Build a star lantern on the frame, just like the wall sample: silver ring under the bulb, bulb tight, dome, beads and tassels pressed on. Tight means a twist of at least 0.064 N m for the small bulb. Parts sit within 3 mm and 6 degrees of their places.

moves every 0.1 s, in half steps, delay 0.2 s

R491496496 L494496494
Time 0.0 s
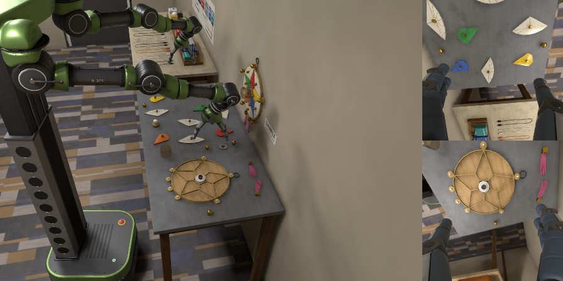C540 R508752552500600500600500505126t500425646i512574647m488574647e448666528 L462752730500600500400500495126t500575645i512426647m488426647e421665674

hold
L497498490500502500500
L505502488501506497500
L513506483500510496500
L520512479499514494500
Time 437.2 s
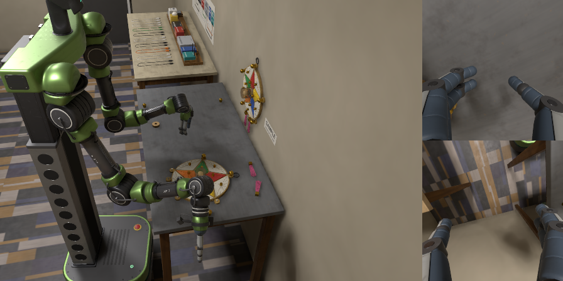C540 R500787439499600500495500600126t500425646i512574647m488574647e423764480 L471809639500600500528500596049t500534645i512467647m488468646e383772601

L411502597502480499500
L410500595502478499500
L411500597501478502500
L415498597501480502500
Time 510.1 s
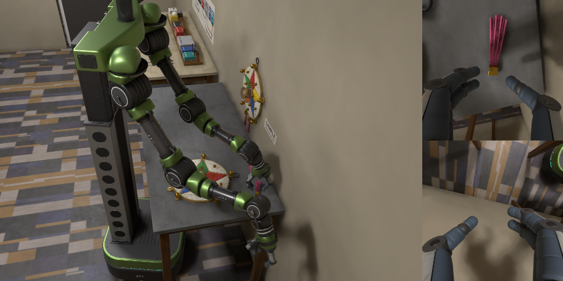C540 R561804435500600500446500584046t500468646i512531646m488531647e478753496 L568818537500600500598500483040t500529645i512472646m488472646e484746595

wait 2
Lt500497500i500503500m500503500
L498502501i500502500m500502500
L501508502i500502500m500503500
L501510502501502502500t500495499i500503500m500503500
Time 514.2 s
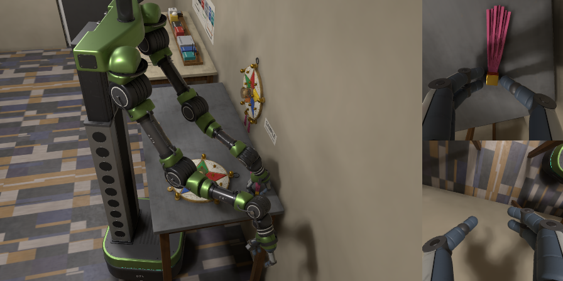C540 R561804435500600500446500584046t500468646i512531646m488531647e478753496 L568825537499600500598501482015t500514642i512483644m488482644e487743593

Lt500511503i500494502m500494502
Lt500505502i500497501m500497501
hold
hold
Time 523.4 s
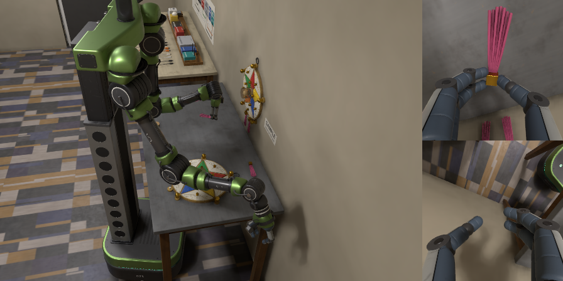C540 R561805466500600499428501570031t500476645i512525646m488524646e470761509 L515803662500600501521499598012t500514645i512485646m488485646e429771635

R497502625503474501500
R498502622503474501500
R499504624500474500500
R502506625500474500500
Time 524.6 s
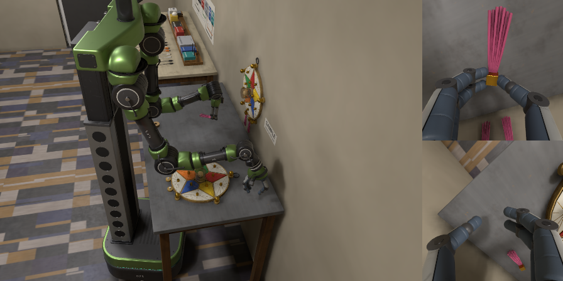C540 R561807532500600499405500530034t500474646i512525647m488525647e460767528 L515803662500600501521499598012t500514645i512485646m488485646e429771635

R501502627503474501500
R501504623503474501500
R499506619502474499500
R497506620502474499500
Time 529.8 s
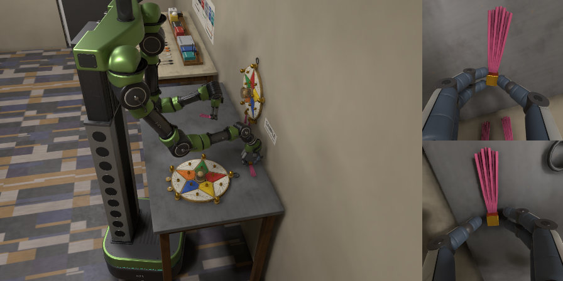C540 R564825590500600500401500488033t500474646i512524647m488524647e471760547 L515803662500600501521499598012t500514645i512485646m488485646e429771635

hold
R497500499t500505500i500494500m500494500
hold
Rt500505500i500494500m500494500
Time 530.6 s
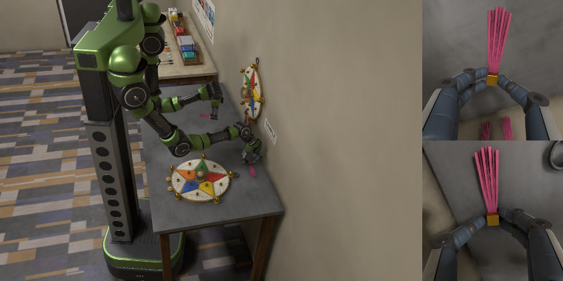C540 R564825590500600500401500488018t500481646i512516647m488516647e471760547 L515803662500600501521499598012t500514645i512485646m488485646e429771635

Rt500501499i500498499m500498499
Rt500504498i500496498m500496498
Rt500508497i500494497m500494497
Rt500509497
hold
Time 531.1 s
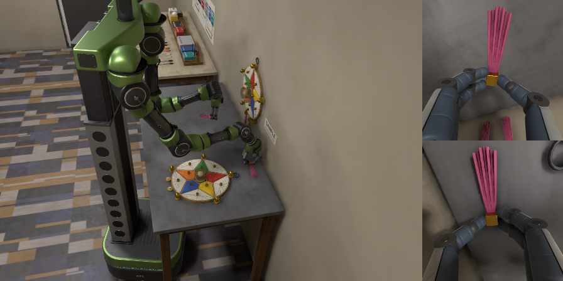C540 R564826590500600500401500488014t500483645i512514647m488513647e471760547 L515803662500600501521499598012t500514645i512485646m488485646e429771635

Ri500494498
hold
Rm500494498
Rt500509496i500493497m500493497
Rt500514494i500489496m500489496
Rt500515494i500488495
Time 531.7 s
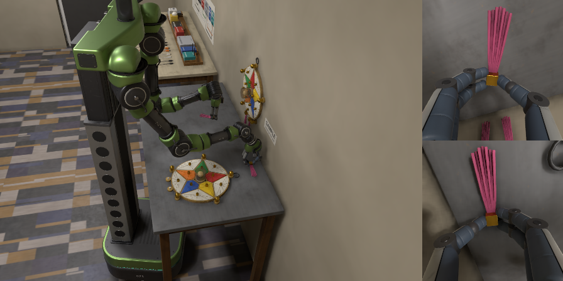C540 R564825590500600500401500488013t500483645i512514647m488513647e471760547 L515803662500600501521499598012t500514645i512485646m488485646e429771635

Rt500512495i500490496m500490496
Rt500509497i500491497m500492497
hold
hold
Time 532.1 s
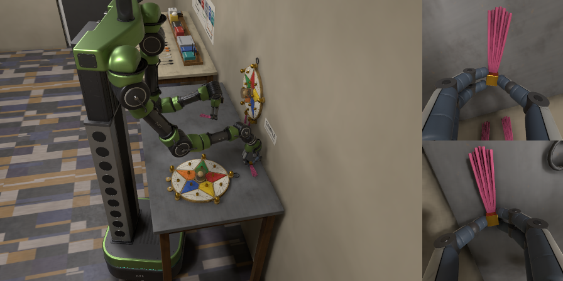C540 R564825590500600500401500488012t500485645i512514647m488513647e471760547 L515803662500600501521499598012t500514645i512485646m488485646e429771635

R498492497
R498482497
R493468497
R489456497
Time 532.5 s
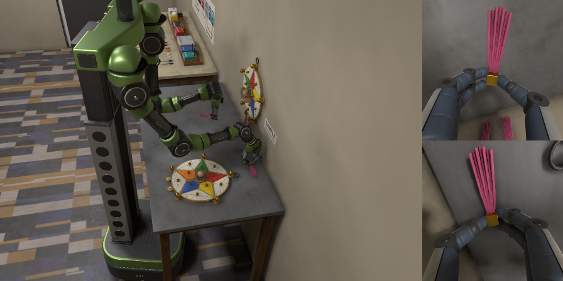C540 R564825590500600500401500488012t500484645i512514647m488513647e471760547 L515803662500600501521499598012t500514645i512485646m488485646e429771635

R479440492500506500500
R470430485500514500500
R456426480500520500500
R444430475500524500500t500511496i500490496m500490496
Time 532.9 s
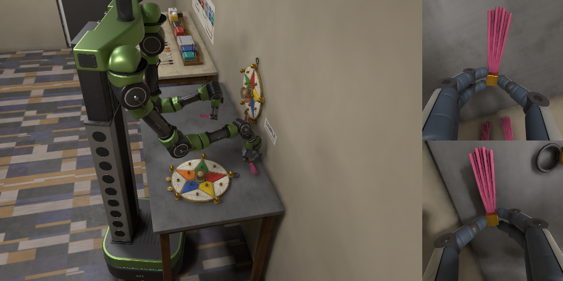C540 R562817589500600500401500489012t500484645i512514647m488513647e468761546 L515803662500600501521499598012t500514645i512485646m488485646e429771635

R437440477500526500500t500512496i500489496m500489496
R440454477500526500500t500514494i500488495m500488495
R453470484499520503500
R468482489499514503500
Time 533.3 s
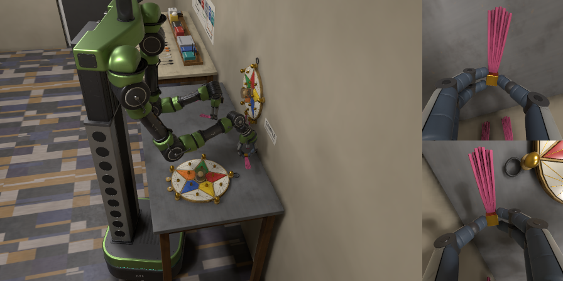C540 R553806586501600500400501503012t500484645i512514647m488513647e460765543 L515803662500600501521499598012t500514645i512485646m488485646e429771635

R484490493i500487495m500492497
Rt500507498i500489496m500498499
R496500498
hold
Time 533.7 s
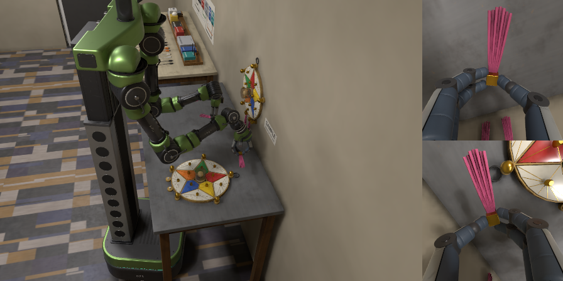C540 R548803584500600500401500511008t500486644i512514647m488509645e458766542 L515803662500600501521499598012t500514645i512485646m488485646e429771635

Rm500497499
hold
hold
B497498501
B487493505
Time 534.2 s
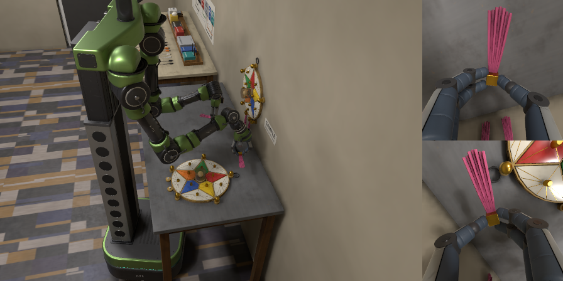C540 R548803584500600500401500511009t500485645i512514647m488510645e458766542 L515803662500600501521499598012t500514645i512485646m488485646e429771635

B474485511
B462477517
B454471520
B449469522
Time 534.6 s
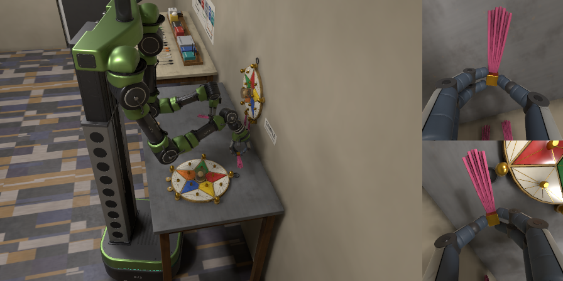C540 R542803584499600500400499509009t500485645i512514647m488510645e449766538 L507804661499600500519500598012t500514645i512485646m488485646e417771630

B450470521
B456474519
B466479515
B478487510
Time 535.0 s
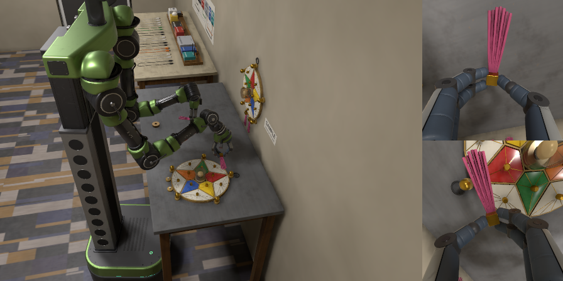C540 R518802578500600500400500503009t500485645i512514647m488510645e431766529 L479803653500600501513499599012t500514645i512485646m488485646e394771619

B490493505
R504502502 B493492504
B486482507
B476469512
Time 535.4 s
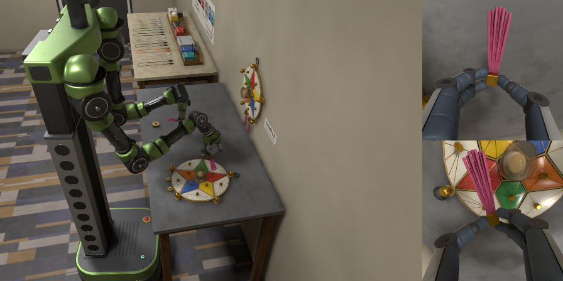C540 R510802576500600500400500501009t500485645i512514647m488510645e426766525 L469803650500600501510499599012t500514645i512485646m488485646e386771614

B469460515
Ri500488495m500498500 B465455517
B465456516
B470462515
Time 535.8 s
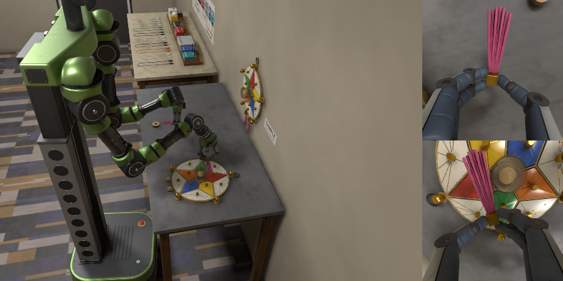C540 R501803567500600500400500497009t500485645i512514647m488510645e416766510 L457803640500600501507499600012t500514645i512485646m488485646e373771598

B478472511
B488485506
hold
hold
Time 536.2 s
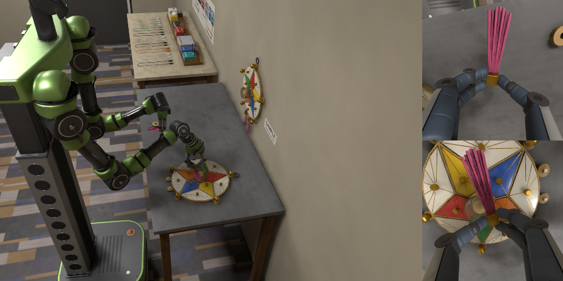C540 R489802556500600500400500493009t500485645i512514647m488510646e409766499 L443803627500600501503499600012t500514645i512485646m488485646e363771585

hold
hold
hold
hold
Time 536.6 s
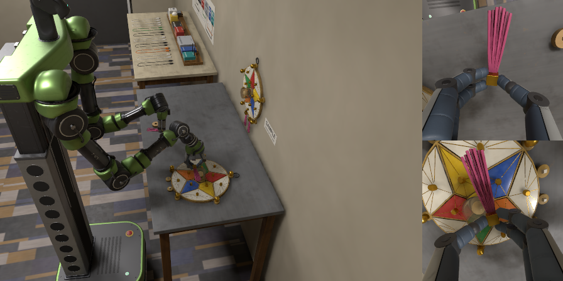C540 R490803557500600500400500493009t500485645i512514647m488510646e409766499 L443804628500600500503500600012t500514645i512485646m488485646e363771585

hold
hold
hold
hold
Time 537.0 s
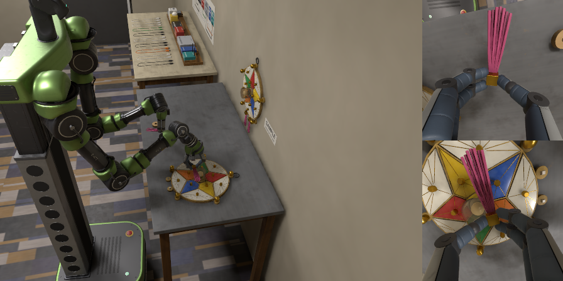C540 R489803556500600500400500493009t500485645i512514647m488510646e409766499 L443803627500600501503499600012t500514645i512485646m488485646e363771585

hold
R496500498e499490498 Le497490499
Re498482497 L496500498e495482499
Re496474498 Le495472499
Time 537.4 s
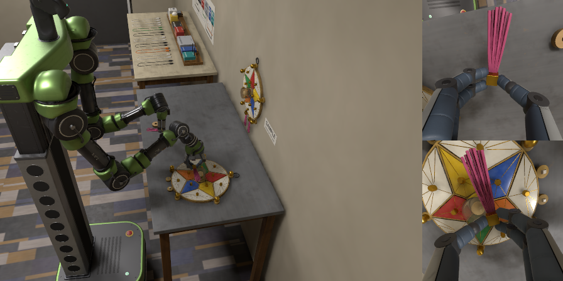C540 R490803557500600500400500493009t500485645i512514647m488510646e409766499 L443803627500600501503499600012t500514645i512485646m488485646e363771585

R499500498e496472498 Le493470497
Re496466498 L499500498e495464499
Re495462496 Le493460497
Re495458496 Le492454498
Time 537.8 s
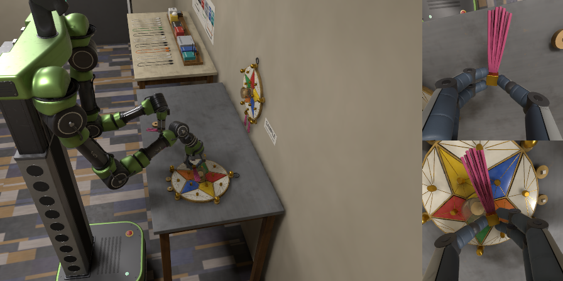C540 R490803557500600500400500493009t500485645i512514647m488510646e408761499 L443803628500600501503499600012t500514645i512485646m488485646e362766585

Re496454498 Le492452498
Re498452497 Le495450499
Re499450498 Le495448499
Re499448498 Le497448499
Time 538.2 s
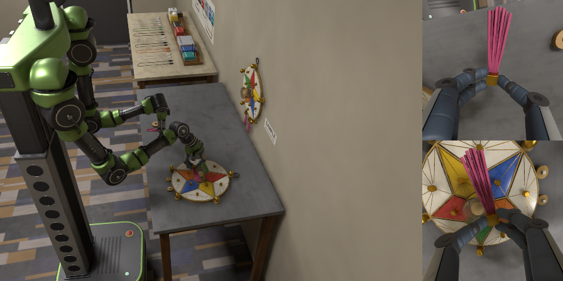C540 R490803557500600500400500493009t500485645i512514647m488510646e408753498 L443803627500600501503499600012t500514645i512485646m488485646e360758584

Re500448500 Le497448499
Re500448500 Le500448500
Re501448502 Le500448500
Re504446502 Le503448501
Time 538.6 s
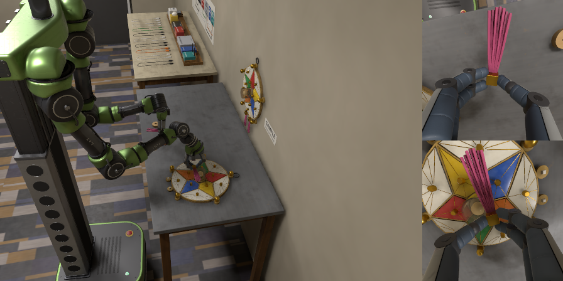C540 R490803557500600500400500493009t500485645i512514646m488510646e408744498 L443804627500600501503499600012t500514645i512485646m488485646e360749584

Re505446504 Le503448501
Re505446504 Le505448501
Re506448506 Le505450501
Re506454506 L499496498e505456501
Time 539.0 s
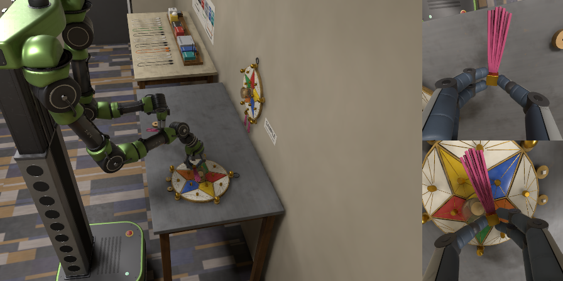C540 R490803557500600500400500493009t500485645i512514646m488510646e408735498 L443804627500600501503499600012t500514645i512485646m488485646e360740584

Re506460506 Le505464501
Re505470504 Le505472501
R497496499e504476502 Le503478501
Re504484502
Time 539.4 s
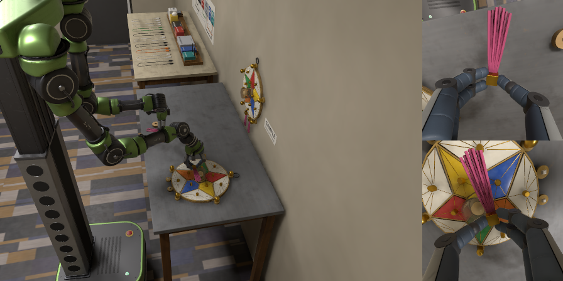C540 R490803557500600500400500493009t500485645i512514646m488510646e409728499 L443803627500600501503499600012t500514645i512485646m488485646e361733584

hold
hold
Li500511496m500512495
hold
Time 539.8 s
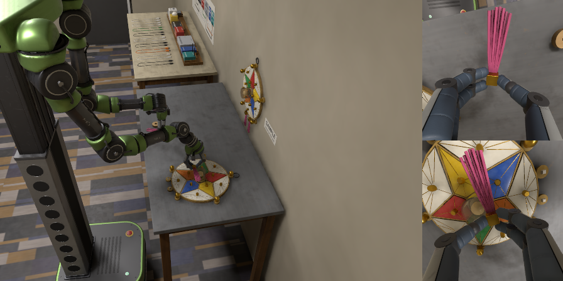C540 R490803557500600500400500493009t500485645i512514646m488510646e409726500 L443803627500600501503499600012t500514645i512485646m488485646e361731584

hold
R489502497500514500500
R480506498500528500500
R473508497500538500500
R471508498500542500500
R470508497498544501500
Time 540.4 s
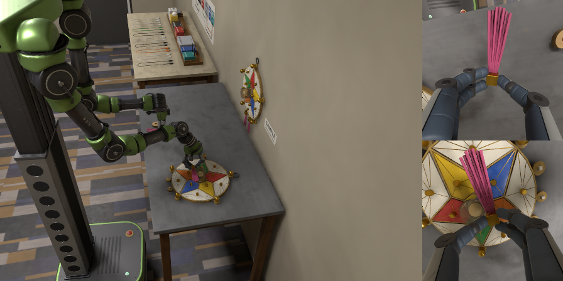C540 R487804557500600500400500509009t500485645i512514646m488510646e409726500 L443803627500600501503499600012t500514645i512485646m488485646e361731584

R470508497499544503500
R470508497499542503500
R468508498501542502500
R468508498500542500500
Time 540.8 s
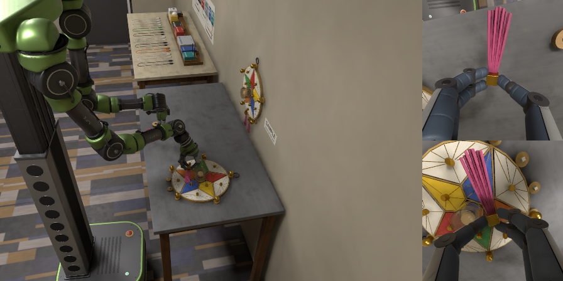C540 R482806556499600500405499531009t500485645i512514646m488510646e408725502 L443803627500600501503499600012t500514645i512485646m488485646e361731584

R468508498500542500500
R469508500499542503500
R469506500499542503500
R470506497499544503500
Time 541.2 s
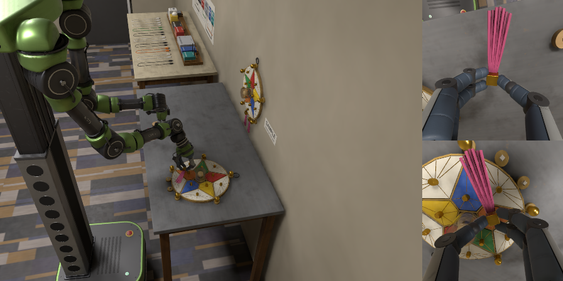C540 R477807556498600501416498554009t500485645i512514646m488510646e408725504 L443803627500600501503499600012t500514645i512485646m488485646e361731584

R469508495501544502500
R469508495501542502500
R469508495501542502500
R470506497501542502500
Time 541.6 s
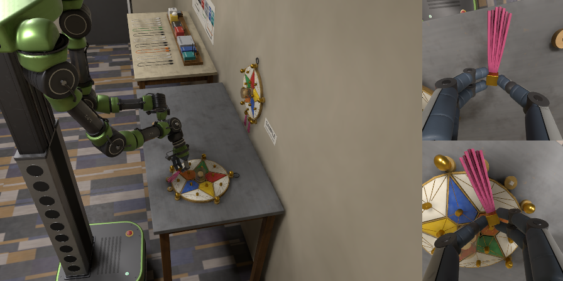C540 R472809556498600502433497574009t500485645i512514646m488510646e408724505 L443803627500600501503499600012t500514645i512485646m488485646e361731584

R470506497501542502500
R471508498501542502500
R470510497501542502500
R470510497501542502500
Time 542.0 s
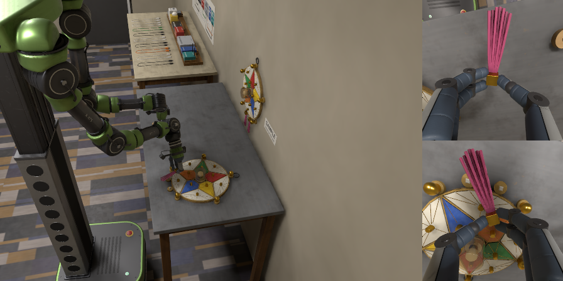C540 R467810556498600503454496588009t500485645i512514646m488510646e409724507 L443803627500600501503499600012t500514645i512485646m488485646e361731584

R472512496501542502500
R472514496501542502500
R470516497501542502500
R473522497501538502500
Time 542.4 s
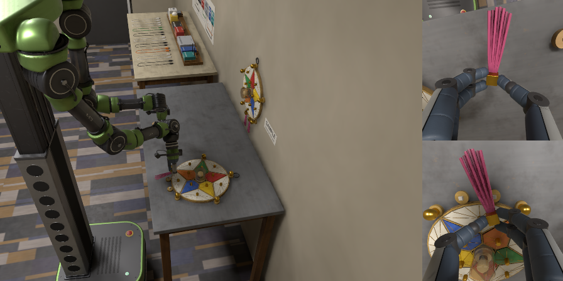C540 R462813555498600504477495597009t500485645i512514646m488510646e409723508 L443803627500600501503499600012t500514645i512485646m488485646e361731584

R476528498501534502500
R480528498500526500500
R486524499500518500500
R492516498
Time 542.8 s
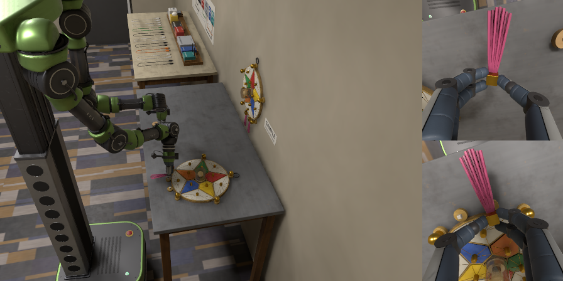C540 R458818555498600505500495600009t500485645i512514646m488510646e410722510 L443803627500600501503499600012t500514645i512485646m488485646e361731584

hold
hold
hold
hold
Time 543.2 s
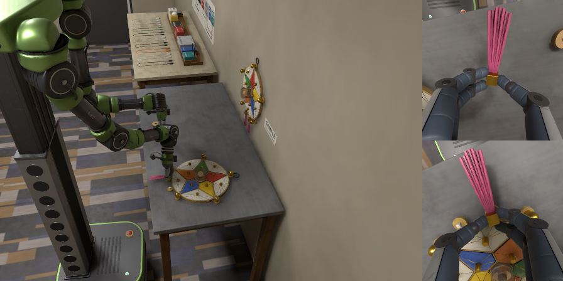C540 R457819555498600505502495600009t500485645i512514646m488510646e411722511 L443803627500600501503499600012t500514645i512485646m488485646e361731584

R499500498502496499500
R499502498502492499500
R499504498i500487495m500499500
R499504498
R499504498
hold
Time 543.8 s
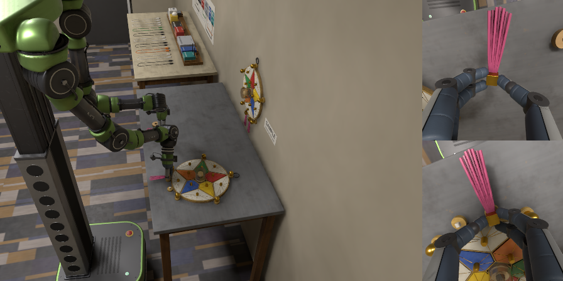C540 R457820555499600505499495600009t500485645i512513646m488510646e411722510 L443803627500600501503499600012t500514645i512485646m488485646e361731584

R499502498
hold
hold
hold
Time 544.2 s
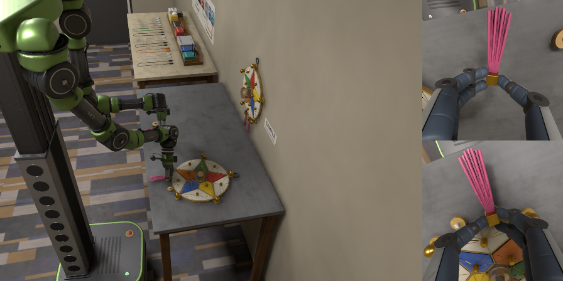C540 R457820555499600505499495600009t500485645i512513646m488510646e411722511 L443803627500600501503499600012t500514645i512485646m488485646e361731584

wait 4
R499502498
hold
R499502498
hold
R498500497
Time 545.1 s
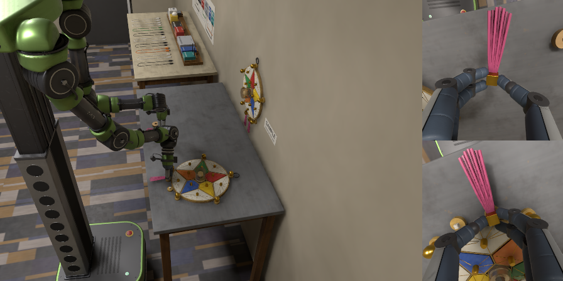C540 R457821555499600505499495600009t500485645i512513646m488510646e411721511 L443803627500600501503499600012t500514645i512485646m488485646e361731584

R498500497
R498502497
hold
R499502498
R498502497
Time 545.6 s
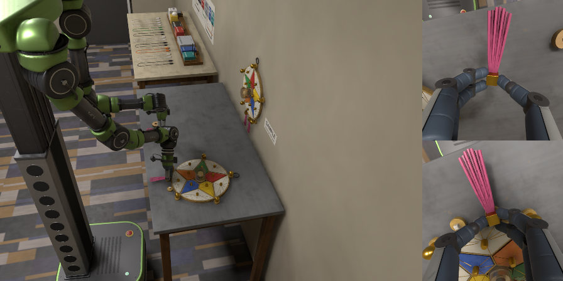C540 R457822555499600505499495600009t500485645i512513646m488510646e412721511 L443803627500600501503499600012t500514645i512485646m488485646e361731584

R500502496
R500502496
R500504496
R498504497t500508497i500486494m500497499
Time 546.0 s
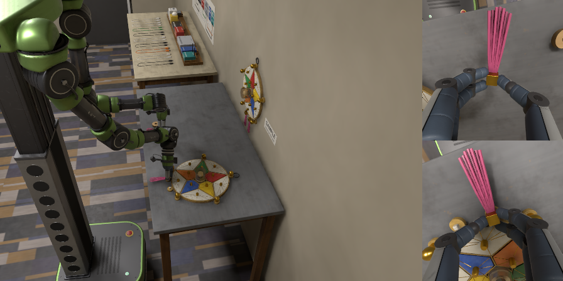C540 R458822555499600506499494600009t500486645i512513646m488510646e412721511 L443803627500600501503499600012t500514645i512485646m488485646e361731584

R499498498t500510496i500485493m500496498
R498498497t500511496i500484493
Rt500512496m500495499
Rm500496499
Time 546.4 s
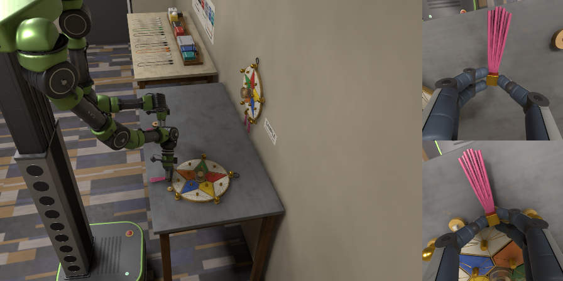C540 R458822555499600506499494600009t500486645i512513646m488510646e412721512 L443803627500600501503499600012t500514645i512485646m488485646e361731584

hold
hold
Rt500510496i500486494
Rt500504499i500494498m500498500
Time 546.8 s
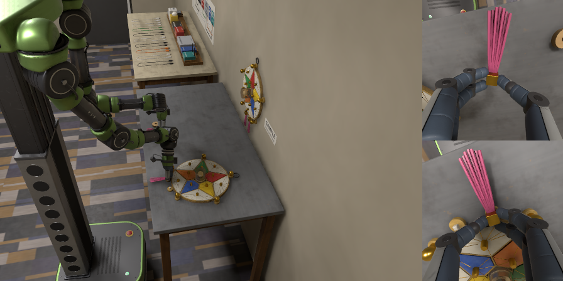C540 R458822555499600505499495600008t500486645i512513646m488510646e412721511 L443803627500600501503499600012t500514645i512485646m488485646e361731584

Rt500499500i500501500m500501500 Lt500486494i500510497
Rt500498500i500502500m500502500
Rt500497500i500503500m500503500
Rt500496500i500503500m500504500
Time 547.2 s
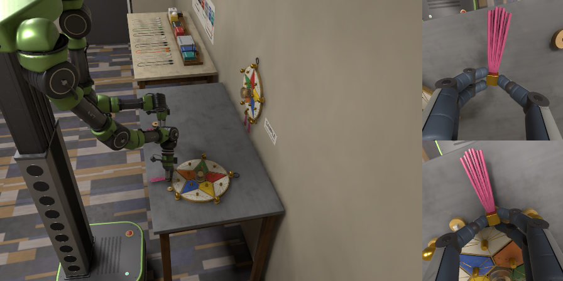C540 R458822555499600505499495600012t500484645i512516647m488511646e412721511 L443803627500600501503499600012t500514645i512485646m488485646e361731584

Rt500493500i500507500m500512500
Ri500506500m500513500
Ri500504500m500509500
Rm500503500
